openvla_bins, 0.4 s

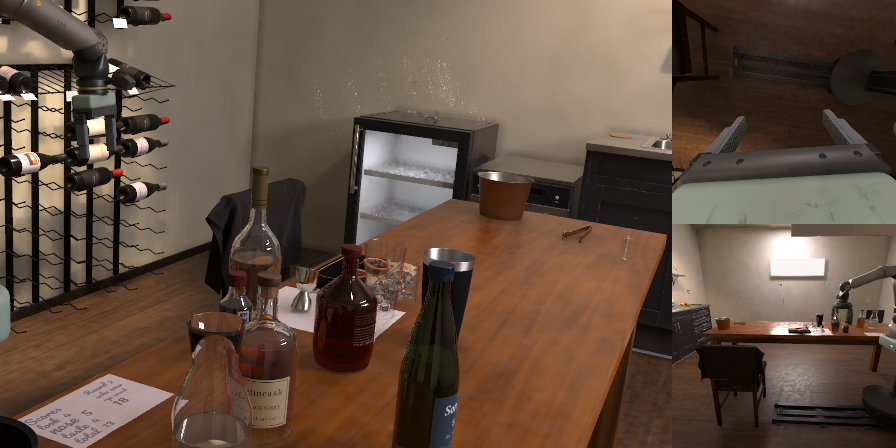R -523 -164 1827, 2 98 22, -22 22 -95, 110. Base. Camera 1331, 8 -97 -24

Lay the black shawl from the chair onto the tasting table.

56 142 153 126 127 121 255 128 128 128
